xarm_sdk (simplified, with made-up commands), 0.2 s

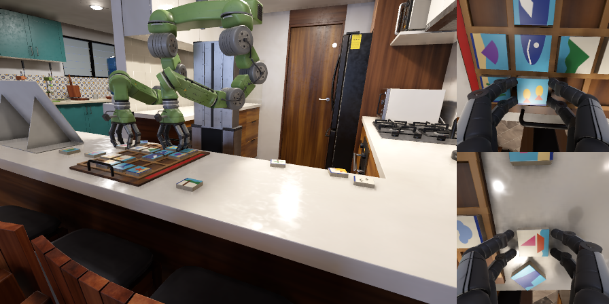R 399 -153 976, 0 0 -100, 0 -100 0, 60, tips 18 -38 147, 18 38 146, -18 38 147, -18 -37 147. L 363 74 988, -1 5 -100, 0 -100 -5, 47, tips 18 31 146, 18 -32 146, -18 -32 146, -18 31 146. Base. Camera 1120 675 1225, -87 -42 -26, -44 90 2
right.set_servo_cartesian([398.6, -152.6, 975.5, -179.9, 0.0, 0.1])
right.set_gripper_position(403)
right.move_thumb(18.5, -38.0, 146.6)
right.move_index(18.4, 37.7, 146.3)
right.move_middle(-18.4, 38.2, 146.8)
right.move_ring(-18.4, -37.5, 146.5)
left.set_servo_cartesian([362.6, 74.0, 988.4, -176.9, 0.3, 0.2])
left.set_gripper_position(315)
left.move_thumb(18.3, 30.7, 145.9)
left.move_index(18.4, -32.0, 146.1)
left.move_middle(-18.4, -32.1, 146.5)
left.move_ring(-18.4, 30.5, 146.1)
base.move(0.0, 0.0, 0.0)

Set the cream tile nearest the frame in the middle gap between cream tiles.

right.set_servo_cartesian([398.7, -152.7, 975.6, -179.9, 0.0, 0.1])
right.set_gripper_position(363)
right.move_thumb(18.5, -33.0, 146.6)
right.move_index(18.4, 33.7, 146.3)
right.move_middle(-18.4, 33.2, 146.8)
right.move_ring(-18.4, -33.5, 146.5)
left.set_servo_cartesian([363.3, 73.9, 988.0, -176.8, 0.3, 0.3])
left.set_gripper_position(216)
left.move_thumb(18.3, 24.7, 144.9)
left.move_index(18.4, -22.0, 144.1)
left.move_middle(-18.4, -21.1, 144.5)
left.move_ring(-18.4, 21.5, 145.1)
base.move(0.0, 0.1, 0.0)
